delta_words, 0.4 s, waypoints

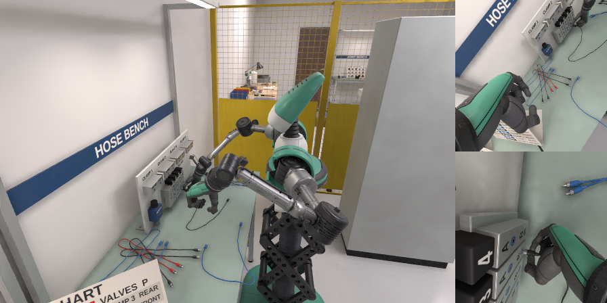R -272 835 1327, -70 46 -54, 12 83 54, 1, tips 16 35 106, 19 56 108, 7 45 63, -10 43 56, -22 42 51. L -76 506 683, 0 100 0, 81 0 -59, 10, tips 17 -29 107, 18 -65 108, 6 -44 74, -10 -40 66, -21 -39 60. Base. Camera 886, 0 40 92, 100 1 0

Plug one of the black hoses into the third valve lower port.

R left 9 up 2 away 5 tipaway 0 close 1t505519489i504482486m500500500r500500499l500500500 L right 0 close 1t500500499i500500500m500500500r499500500l500499500
